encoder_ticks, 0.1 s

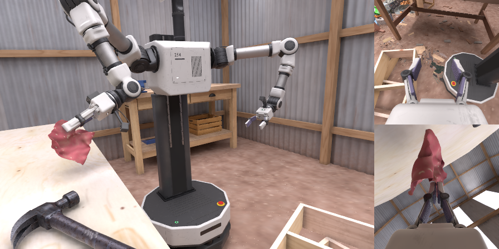R joints 130 42 124 43 85 13, 459 -592 912, 27 -88 -38, 87 6 48, 2. L joints 105 51 119 58 -44 -11, 340 252 757, 15 -89 -43, -99 -17 0, 70. Torso joints 607. Camera 1146 -615 1035, -84 49 -22, 51 86 -6
3532,2527,3454,2541,3020,2191,2,3242,2629,3403,2713,1550,1921,70,607

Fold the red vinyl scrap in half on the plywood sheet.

3528,2515,3446,2554,3013,2092,0,3242,2629,3403,2712,1550,1921,70,607
